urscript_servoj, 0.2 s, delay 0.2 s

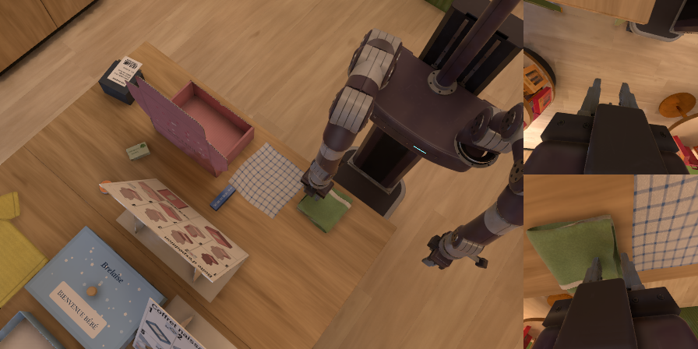R joints -14 57 9 113 23 1 -11, 381 -109 37, 0 0 -100, 1 -100 0, 37. L joints 21 27 31 114 -1 8 -108, 339 297 123, 0 0 -100, -100 -2 0, 36. Torso joints 809. Base. Camera 873 14 1355, -30 -21 -93, -64 76 4
servoj([-0.2381, 0.9925, 0.1596, 1.9804, 0.4091, 0.0116, -0.1845]) # right
rq_move(154) # right
servoj([0.3665, 0.4640, 0.5405, 1.9919, -0.0247, 0.1452, -1.8914]) # left
rq_move(157) # left
set_torso([0.809])
set_base([0.000, 0.000, 0.0000])

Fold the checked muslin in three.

servoj([-0.1532, 0.9401, 0.2627, 1.9435, 0.3436, -0.0068, -0.2033]) # right
rq_move(143) # right
servoj([0.3666, 0.4645, 0.5402, 1.9914, -0.0240, 0.1461, -1.8920]) # left
set_base([0.000, 0.000, 0.0001])
